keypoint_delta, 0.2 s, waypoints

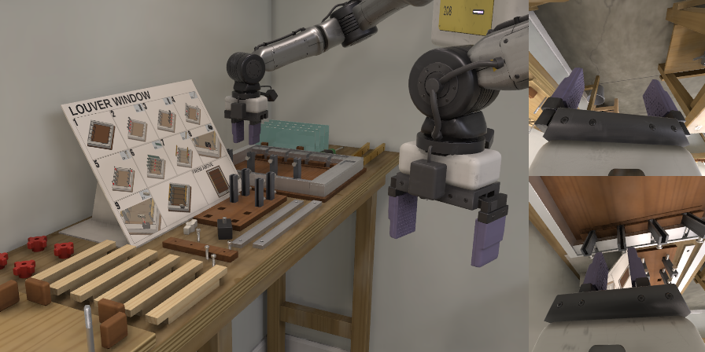R -46 331 1467, 0 100 1, 88 1 -47, 34. L 197 255 624, 0 100 0, 66 0 -75, 94. Base. Camera 453, 0 28 96, 100 0 0

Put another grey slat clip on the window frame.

R515500461499500497500499498 L500500500 B500500500
